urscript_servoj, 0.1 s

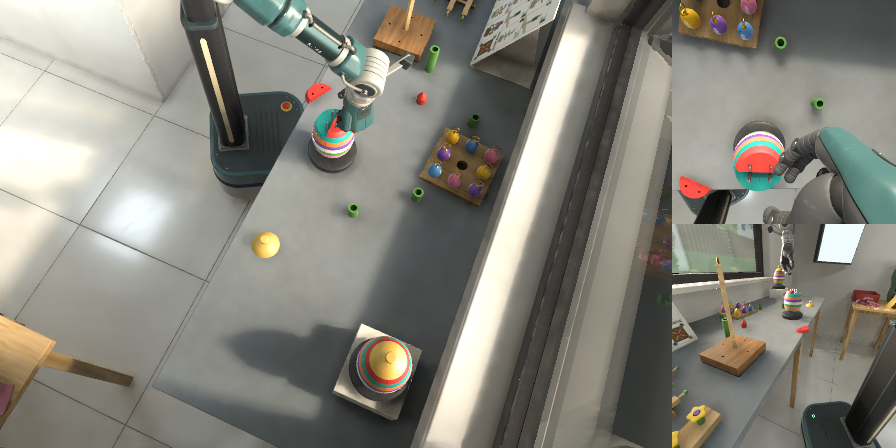R joints 12 114 -54 100 122 -57 45, 261 -482 1072, -34 67 -66, 28 -59 -75, 32, tips 15 23 124, 23 71 125, 6 71 125, -10 41 66, -22 39 60. Torso joints 866. Base. Camera 125 -1168 2061, 8 37 -93, 99 -11 4
servoj([0.2087, 1.9827, -0.9382, 1.7480, 2.1363, -0.9923, 0.7939])
rq_move(169)
set_thumb([0.015, 0.023, 0.124])
set_index([0.023, 0.071, 0.125])
set_middle([0.006, 0.071, 0.125])
set_ring([-0.010, 0.041, 0.066])
set_little([-0.022, 0.039, 0.060])
set_torso([0.866])
set_base([0.000, 0.000, 0.0000])

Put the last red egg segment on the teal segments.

servoj([0.1913, 1.9884, -0.8676, 1.8223, 2.0285, -0.9776, 0.7978])
rq_move(170)
set_index([0.023, 0.070, 0.125])
set_ring([-0.010, 0.041, 0.065])
